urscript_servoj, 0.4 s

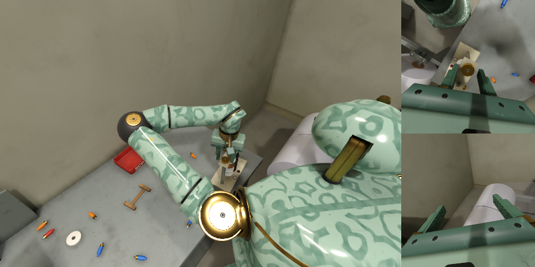R joints 26 4 13 144 148 107 145, 520 -342 1007, 92 -20 -34, -21 -98 2, 110. L joints 128 45 -102 132 -103 101 -149, 373 161 984, -1 0 -100, 37 93 0, 44. Torso joints 240. Base. Camera -115 312 1594, 72 -8 -69, -11 -99 1
servoj([0.4536, 0.0667, 0.2322, 2.5082, 2.5753, 1.8620, 2.5228]) # right
rq_move(0) # right
servoj([2.2282, 0.7891, -1.7721, 2.2977, -1.7940, 1.7593, -2.6092]) # left
rq_move(152) # left
set_torso([0.240])
set_base([0.000, 0.000, 0.0000])

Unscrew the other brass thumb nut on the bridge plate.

servoj([0.4534, 0.0666, 0.2324, 2.5081, 2.5759, 1.8611, 2.5230]) # right
servoj([2.2162, 0.7891, -1.7783, 2.3044, -1.8062, 1.7484, -2.5977]) # left
set_base([0.000, 0.000, -0.0002])
